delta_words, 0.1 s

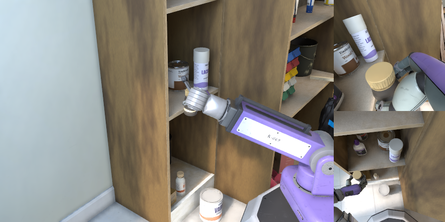R 87 625 1320, -46 58 67, 83 0 56, 46, tips 15 16 122, 21 76 123, 4 77 124, -12 73 120, -28 71 108. Camera 1189, -1 45 89, 100 2 0

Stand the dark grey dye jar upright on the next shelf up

R left 21 up 25 away 19 tipaway 1 ccw 8 close 15t502533489i500482497m500485496r500496499
